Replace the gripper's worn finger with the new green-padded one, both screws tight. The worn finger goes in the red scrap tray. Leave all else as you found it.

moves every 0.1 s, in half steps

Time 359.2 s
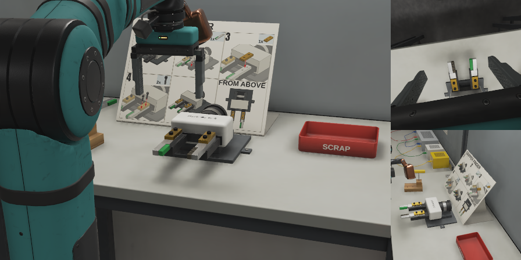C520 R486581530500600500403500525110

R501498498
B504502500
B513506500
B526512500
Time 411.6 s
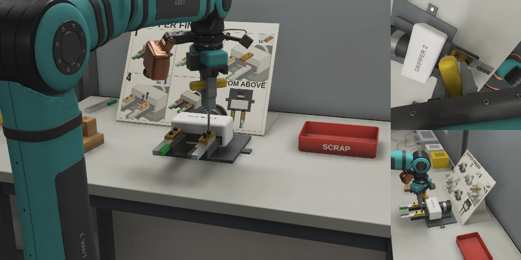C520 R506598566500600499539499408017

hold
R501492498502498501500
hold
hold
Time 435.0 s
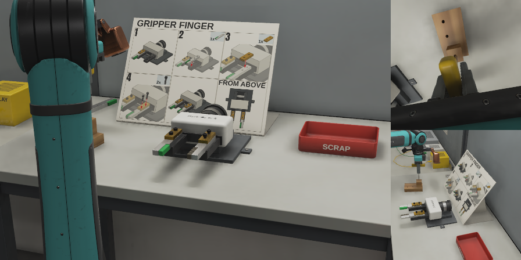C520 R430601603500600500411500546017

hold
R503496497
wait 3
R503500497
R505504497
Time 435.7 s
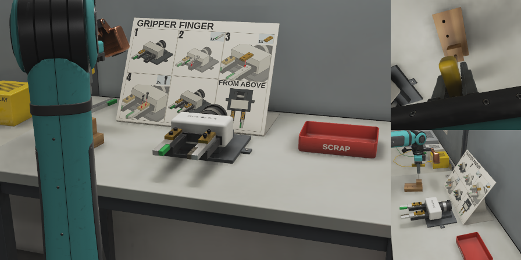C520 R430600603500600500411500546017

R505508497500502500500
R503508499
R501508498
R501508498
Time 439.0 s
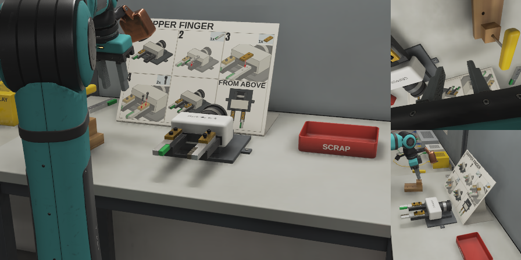C520 R455594590512596526410499543040

R643508420548492475500
R643508420547492477500
R644506418549492478500
R642506417549492478500
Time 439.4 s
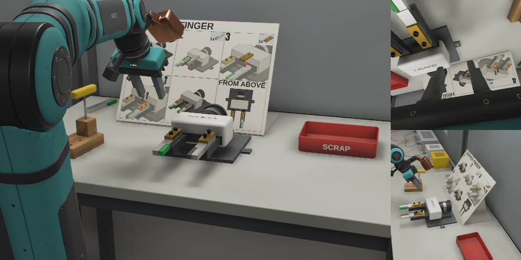C520 R477595578520584550408499538040

R637506420549492478500
R627510425548492480500
R614516434544494481500
R593540446534496486500
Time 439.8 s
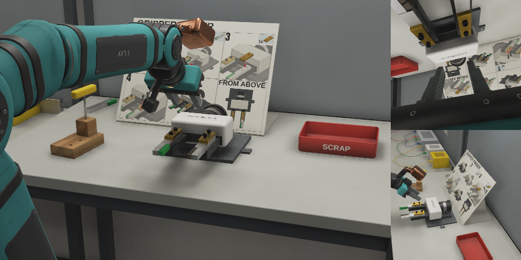C520 R496597567524567571406499533040

R568560459520500490500
R541570475
R521562486
R509542492
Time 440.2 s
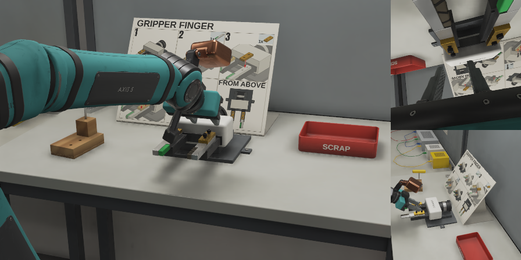C520 R505606563526559576405500533040

hold
R501508498
hold
hold
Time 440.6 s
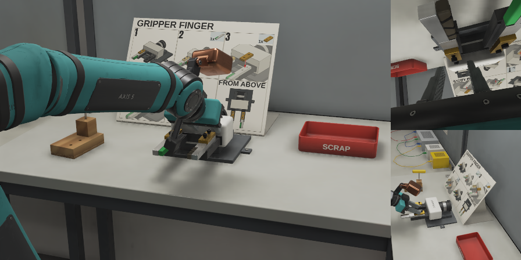C520 R505609562526559576406500533040

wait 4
R498498499
hold
hold
hold
R501508503
R502518507500500500497
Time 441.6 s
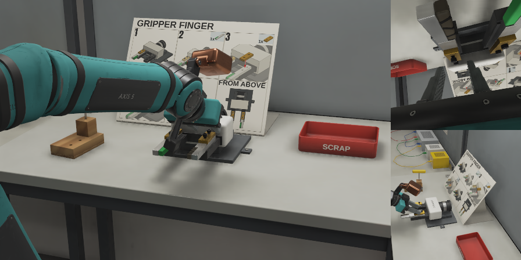C520 R505609563526559576406500533040

R501524509
R501522509500500500495
R501516504
R499508502500500500495
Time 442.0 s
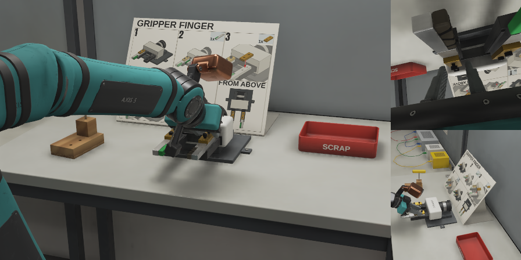C520 R505613564526559576406500533032

R500502500
R501498498500500500473
R501498498
hold
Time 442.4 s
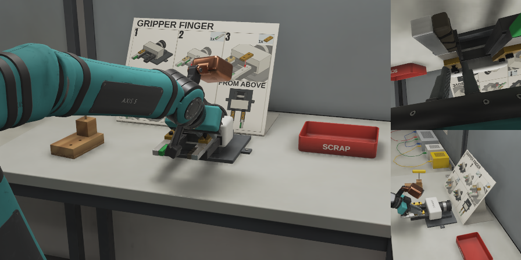C520 R505613564526559576406500533021

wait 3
R501478498
R500456500
R502436507
R506432521
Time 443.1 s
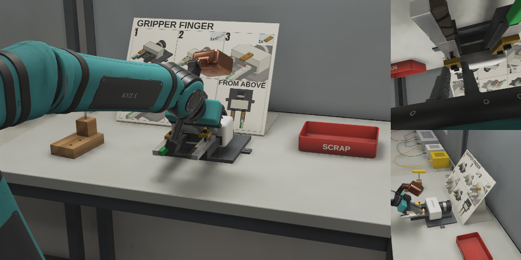C520 R506609564526560576406500533021

R516444549
R524464575
R531482594
R530496596
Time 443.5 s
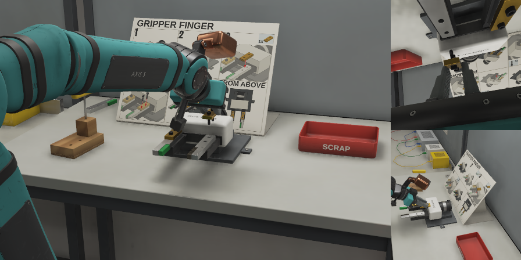C520 R509602574526560576406500533021

R523512572
R513528544
R507534519
R503532505
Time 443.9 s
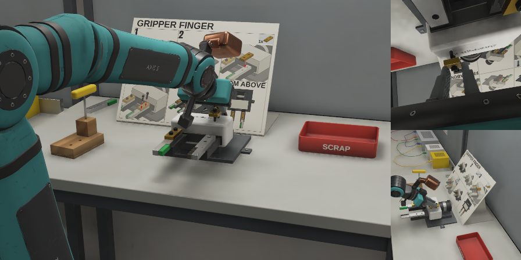C520 R512605583526560576406500533021

R500522500
hold
hold
hold
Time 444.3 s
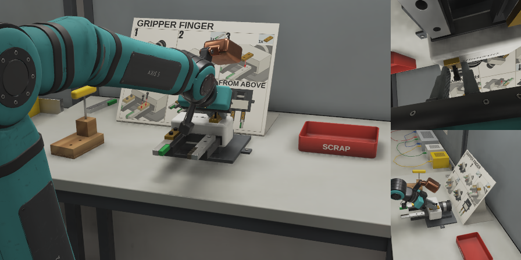C520 R512608584526559576406500533021

hold
R501498498500500500517
hold
hold
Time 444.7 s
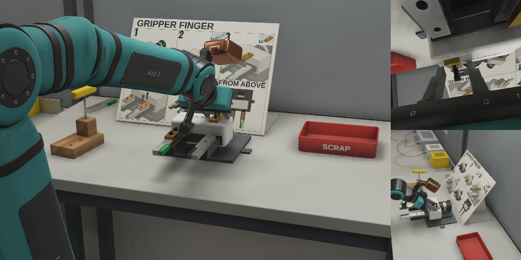C520 R512608584526559576406500533038

hold
R495492488
R488484471
R480478443497500501500
R469478412492500504500
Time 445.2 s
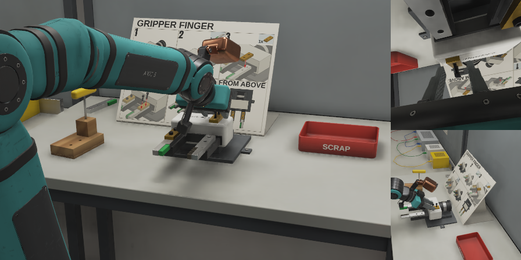C520 R510607579526560576406500533038

R463486392488500505500
R459494378484500505500
R464514390484500505500
R474536416
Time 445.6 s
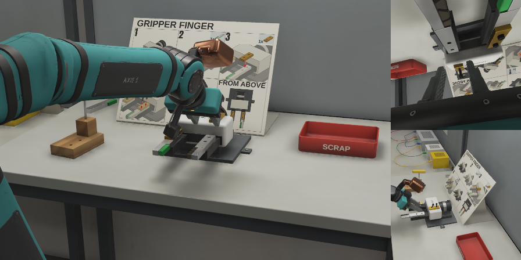C520 R504606562525566571406500533038

R485552449
R491556474
R495544488498500499494
hold
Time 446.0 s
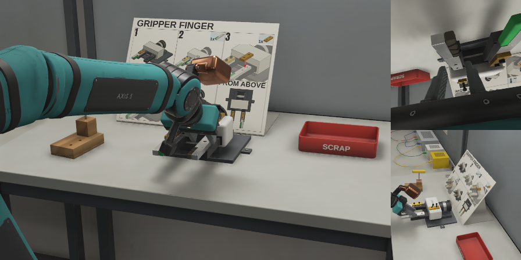C520 R503614557524567570406500533032

R499512497
hold
R500500500500500500495
hold
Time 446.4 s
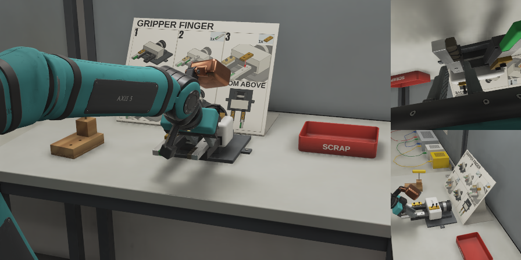C520 R503615557524568570406500533027

hold
hold
R501498498500500500473
hold
hold
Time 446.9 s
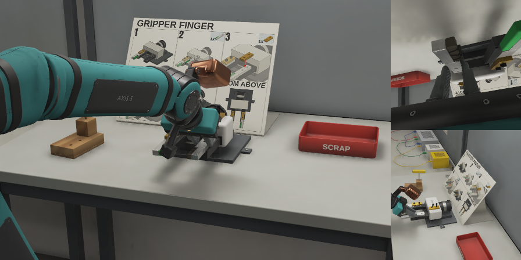C520 R503615557524568570406500533021

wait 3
R500476500
R506454502
R524430510500506500500
R549420518500514500500
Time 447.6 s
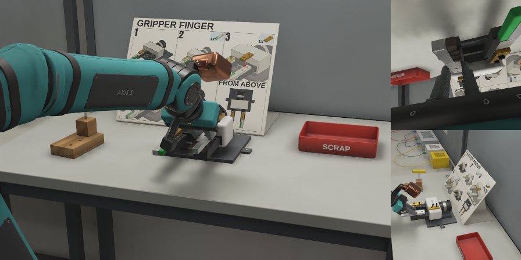C520 R504610558525568569406500533021

R588434534500526500500
R621458547500538500500
R647480558500546500500
R658494563501550498500
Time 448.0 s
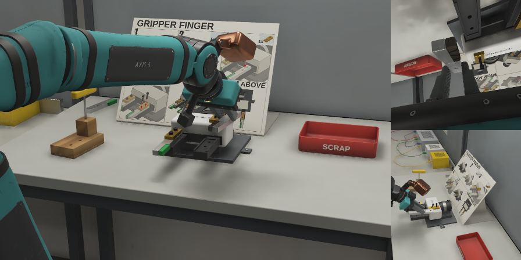C520 R519602564535568564412500548021

R662500565501552498500
R661504562501552498500
R661504562501552498500
R661504562501552496500
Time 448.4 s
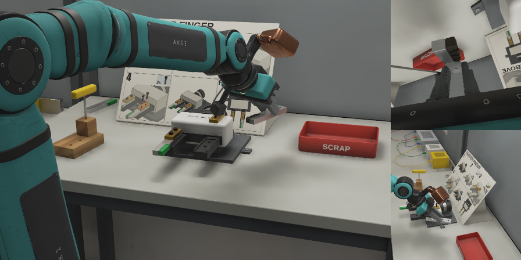C520 R544603574551569552428500570021

R661504562501552496500
R659504561501552496500
R659504561501552498500
R654508558501550498500
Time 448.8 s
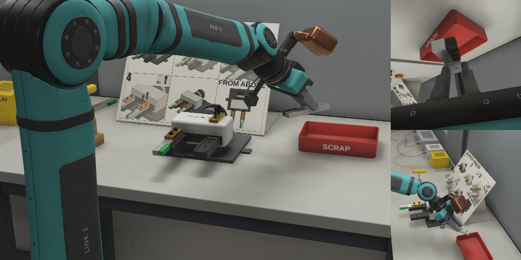C520 R568604584563568537450500586021

R633524551501544498500
R605542540501536498500
R565554525
R534554513
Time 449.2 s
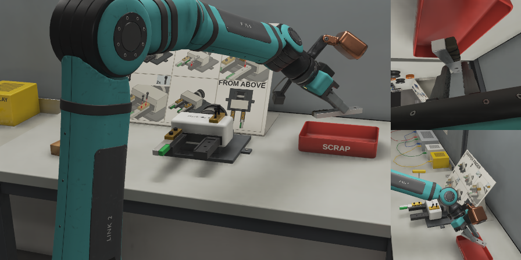C520 R587609591569568523469500595021

R511540504
hold
hold
hold
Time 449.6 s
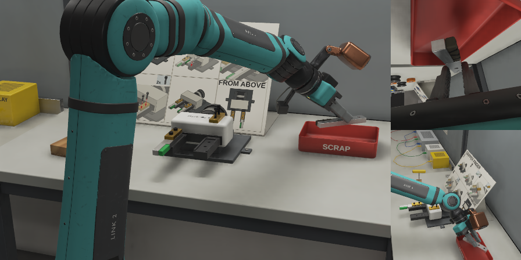C520 R589615592570568522470500595021

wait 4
R496496499
hold
hold
R494518498500502500500
R495540496
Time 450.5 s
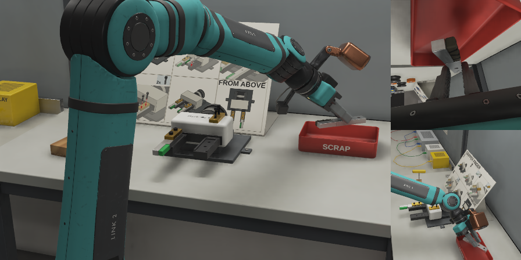C520 R588615592570568522470500596021

R495562496
R497566497
R497558497
R496542499
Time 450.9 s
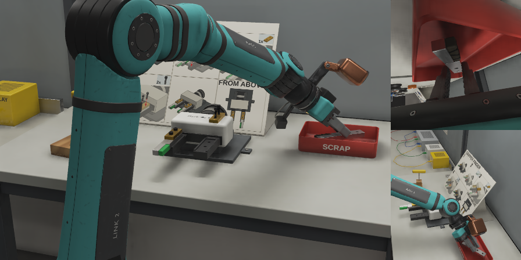C520 R588625592570568521471500596021

R496524499
hold
hold
hold
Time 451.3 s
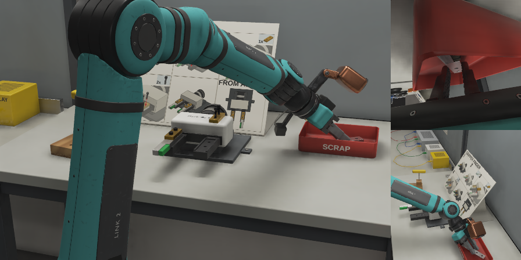C520 R588628592570568521471500596021

R498498499500500500513
hold
hold
hold
R499492497
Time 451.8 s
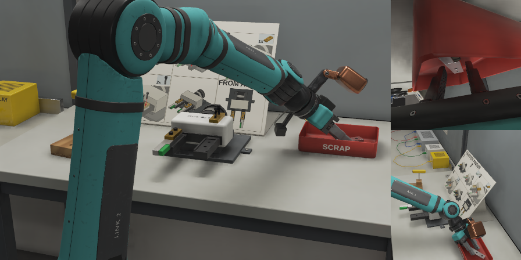C520 R588628592570568521471500596034

R499472497
R496446499
R490416499
R479396502500498500500
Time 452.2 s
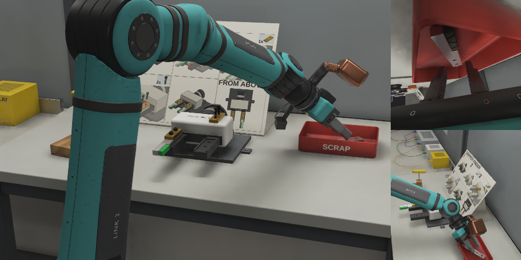C520 R588623592570568521471500596034

R449394507499478502500
R417404516496456505503
R382426521495434509500
R355448525494422511500
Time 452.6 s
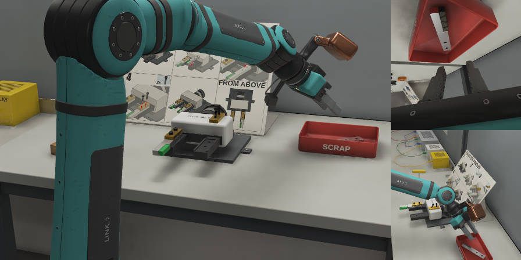C520 R578608594564570532455501589037

R340466528492414512500
R330476527492410512500
R321478529490406512500
R313480526489404509500
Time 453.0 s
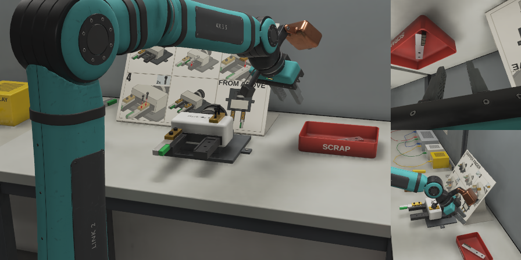C520 R553604598540576552420501561037

R307478524487400508503
R302478523485398508500
R302478521486396506500
R300478520484396503500
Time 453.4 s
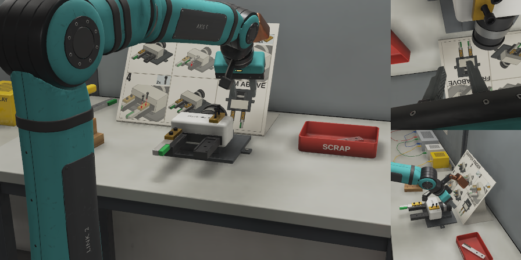C520 R524601601509581558401502513037

R302478521485394501505
R304480521483392501500
R309482527482390496500
R314484531483388495500
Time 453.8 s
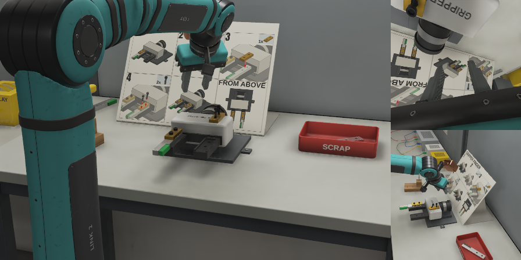C520 R494598605480586547409502458042

R320484539484386491500
R326486545485386489500
R332490558487386487503
R338492568490388486500
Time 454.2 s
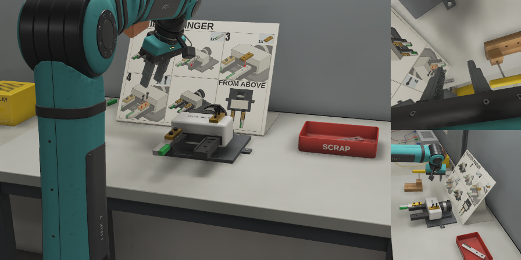C520 R467596611465591522449502414045

R346494581492390485500
R355496592495390484500
R365500606497390484500
R374504617499388483500
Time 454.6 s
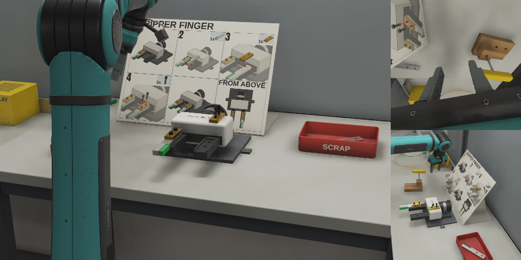C520 R445595625468595499506501400045

R384508625503388484500
R395514630507386483500
R410526631509390486500
R427542628511396487500
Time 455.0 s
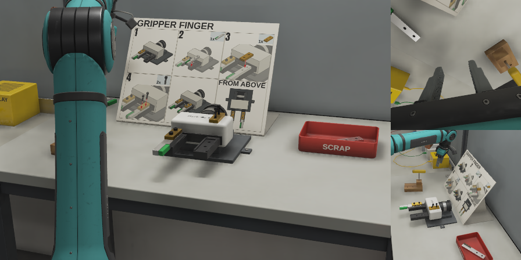C520 R430596642479597487555501417045

R446560621509416490500
R468576612506446494500
R486586603
R502596591
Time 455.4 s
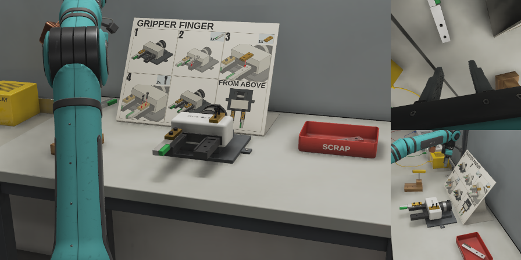C520 R421607663491598485586500448045

R512590575
R516576555
R514550536
R511526518
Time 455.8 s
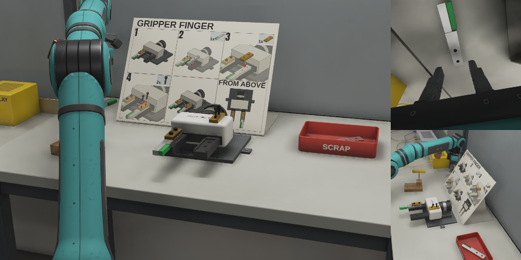C520 R422620673491598485586500449045

hold
R504502501
hold
hold
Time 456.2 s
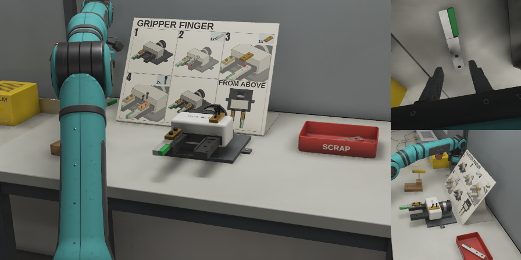C520 R423622674491598485586500449045

hold
hold
R504496495
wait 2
R503496497
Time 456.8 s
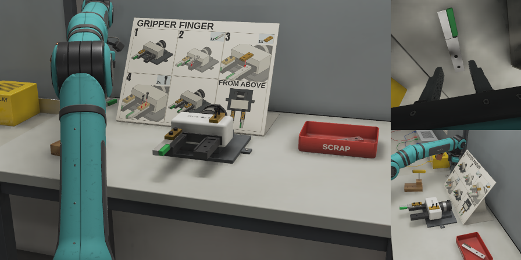C520 R423621674491598485586500449045

hold
hold
R501520496
R502540494500500500492
R501554492
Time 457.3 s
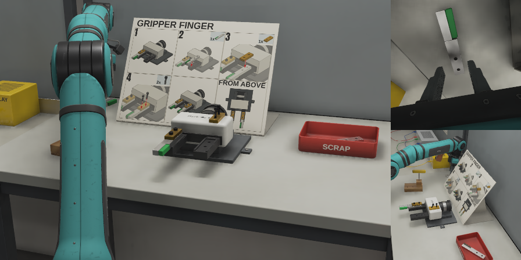C520 R423625674491598485586500449037

R501550492500500500490
R501532492
R502516494500500500495
hold
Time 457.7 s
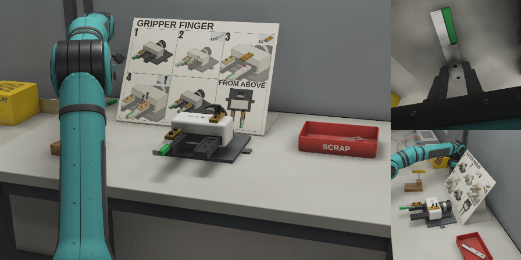C520 R423631673491598485586500449027

R503500499500500500473
hold
hold
R501498498
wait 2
R499474496
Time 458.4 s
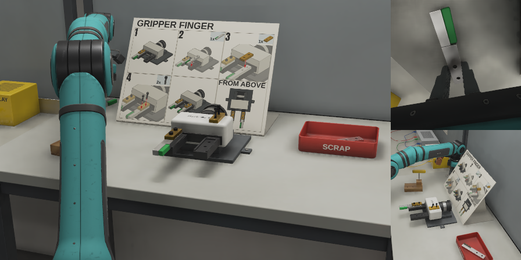C520 R424631673491598485586500449021

R497450489
R492418472
R487396450
R483382427
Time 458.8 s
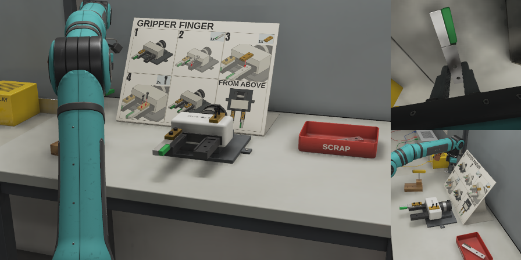C520 R422620669491598485586500449021

R486374407500504500500
R498380388500516500500
R514392372500532500500
R534406360499554497500
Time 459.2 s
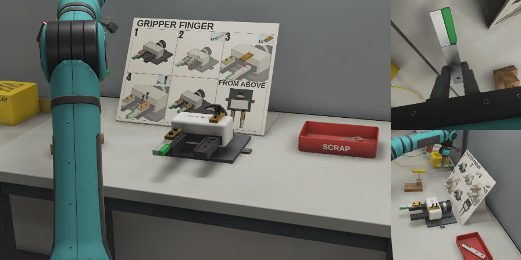C520 R422602652490598486581500441021

R550418352499572497500
R563430348497582497500
R572440347496586499500
R581450345496584499500
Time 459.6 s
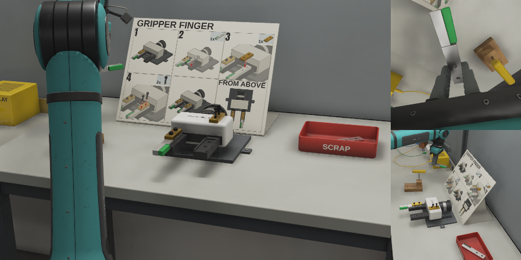C520 R430593632487598489554498416021

R589458348496584499500
R596468352496584499500
R600478358496586499500
R600490370496594499500
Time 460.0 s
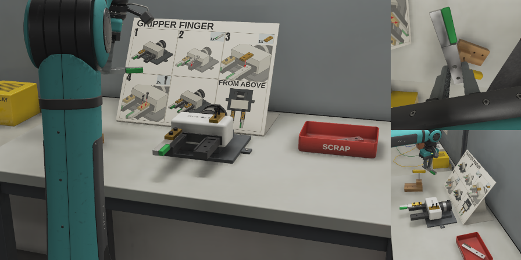C520 R446587607482598495505496400021

R601500381496604499500
R602506390496612501500
R607512396496616501500
R611520397496616501500
